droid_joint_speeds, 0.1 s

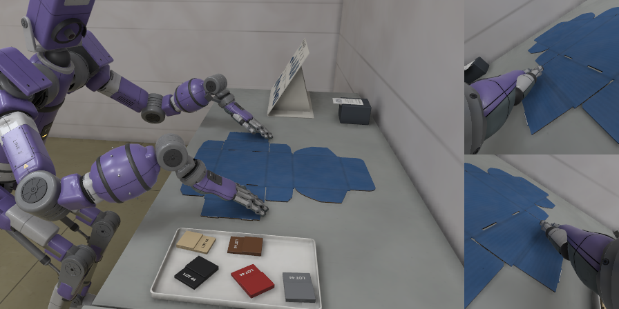R joints 80 40 -28 89 51 -72 15, 647 -242 765, 0 14 -99, 99 17 3, 31, tips 56 104 75, 27 144 97, 5 154 100, -18 146 96. L joints 73 33 -16 92 43 -80 11, 635 245 766, 0 -13 -99, -99 14 -2, 30, tips 56 -104 75, 27 -144 97, 4 -154 100, -17 -146 96. Torso joints 260. Base. Camera 785 -1052 1300, -13 90 -41, 99 14 1

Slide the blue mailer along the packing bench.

[-0.49, 0.37, 0.20, 0.77, 0.06, -0.05, 0.34, 0.70, 0.000, 0.000, 0.000, 0.000, 0.000, 0.000, 0.000, 0.000, 0.000, 0.000, -0.019, 0.010, -0.58, 0.27, 0.25, 0.86, 0.10, -0.17, 0.32, 0.70, 0.000, 0.000, 0.000, 0.000, 0.000, 0.000, 0.000, 0.000, 0.000, 0.000, 0.012, 0.014, 0.000, 0.000, 0.000, 0.00]
